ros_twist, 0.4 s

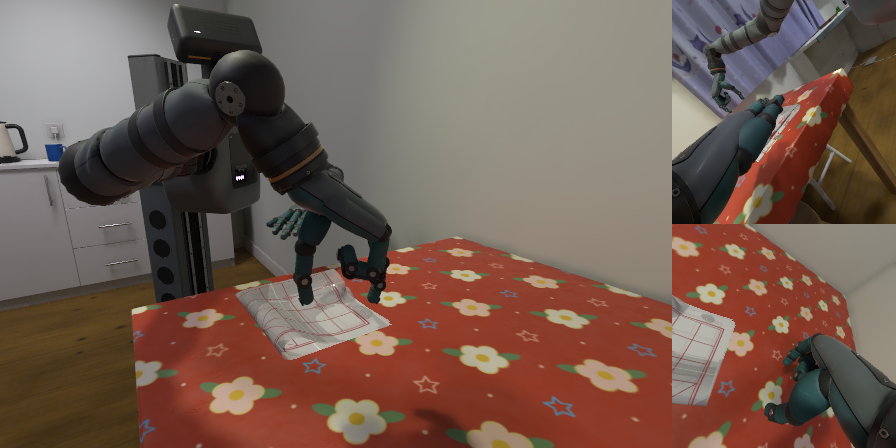R 465 -443 804, -9 -5 -100, 88 46 -10, 40, tips 15 9 125, 15 85 126, 6 44 74, -10 40 66, -22 40 59. L 266 -77 711, 1 -45 -89, -2 89 -45, 28, tips 55 -104 74, 26 -143 97, 4 -150 106, -18 -145 98, -40 -124 84. Camera 552 -790 978, -25 93 -26, 97 25 -1

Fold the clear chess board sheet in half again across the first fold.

finished: true
